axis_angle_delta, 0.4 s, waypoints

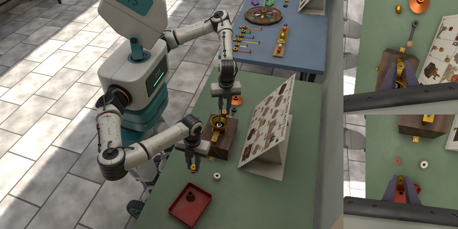R 393 -239 107, 0 0 -100, 100 1 0, 23. L 429 93 130, 0 0 -100, 91 42 0, 23. Base. Camera 650 -856 1093, -33 62 -71, 92 39 -8

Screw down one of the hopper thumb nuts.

right position: 0.0 0.0 0.0; rotation: -0.99 0.03 -0.15 0.1; gripper: 1.2
left position: 0.1 0.1 -0.1; rotation: 0.00 0.00 -1.00 55.2; gripper: 1.3
base: 0.0 0.0 0.0
